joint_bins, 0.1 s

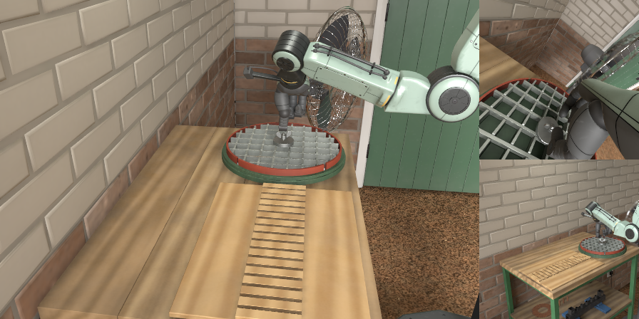R joints 24 14 95 -38 -104 77, 483 -311 75, 0 0 -100, -37 -93 0, 11, tips 22 35 129, 23 78 130, 8 53 89, -13 48 80. Torso joints 763. Base. Camera 776 733 514, -14 -88 -44, -99 16 -1

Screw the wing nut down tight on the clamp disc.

129 124 135 131 134 115 25 128 128 128 128 128 128 128 128 128 128 128 128 128 128 128 128
